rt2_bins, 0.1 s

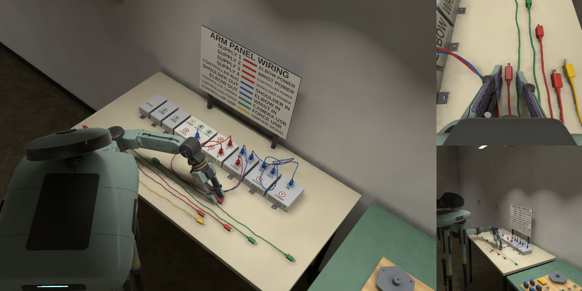R 340 -480 28, -44 -47 -76, -73 69 0, 28. Base. Camera -764 -346 1586, 66 -7 -74, -5 -100 6

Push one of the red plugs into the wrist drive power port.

0 128 128 128 127 128 128 255 128 128 128
